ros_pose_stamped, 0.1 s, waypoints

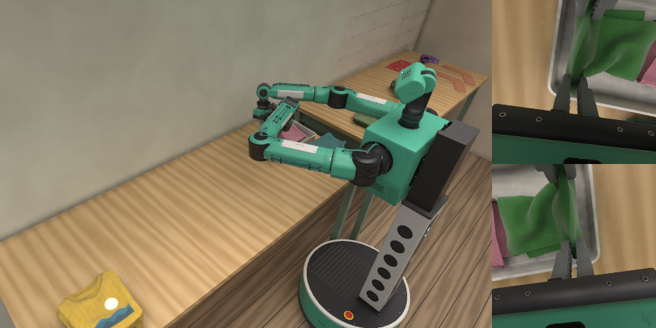R 719 73 914, -21 10 -97, 3 99 10, 8. L 624 78 916, 21 9 -97, -3 -99 -9, 10. Base. Camera -311 1304 1946, 53 -58 -62, -70 -71 6
right_pose: {position: {x: 0.7194, y: 0.0733, z: 0.9143}, orientation: {x: -0.012, y: -0.993, z: -0.050, w: 0.104}}
right_gripper: {position: 0.0077}
left_pose: {position: {x: 0.6242, y: 0.0781, z: 0.9163}, orientation: {x: -0.993, y: 0.021, z: -0.105, w: 0.046}}
left_gripper: {position: 0.0100}
base: {forward: 0.0000, left: 0.0000, turn_left: 0.000}

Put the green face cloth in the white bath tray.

right_pose: {position: {x: 0.7220, y: 0.0932, z: 0.8883}, orientation: {x: -0.008, y: -0.992, z: -0.070, w: 0.103}}
right_gripper: {position: 0.0049}
left_pose: {position: {x: 0.6254, y: 0.0993, z: 0.8903}, orientation: {x: -0.992, y: 0.024, z: -0.107, w: 0.066}}
left_gripper: {position: 0.0060}
base: {forward: 0.0000, left: -0.0008, turn_left: 0.000}
